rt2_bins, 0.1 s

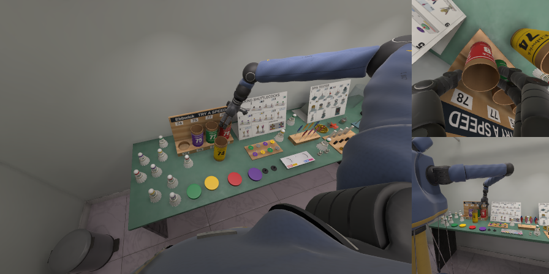R 752 -369 185, 18 18 -97, -65 76 2, 72, tips 0 -48 177, 15 46 178, -15 47 178. Base. Camera 132 -32 815, 63 -20 -75, -30 -95 0

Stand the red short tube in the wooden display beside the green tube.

0 128 129 126 128 128 128 159 128 128 128 128 128 128 128 128 128 128 128 128
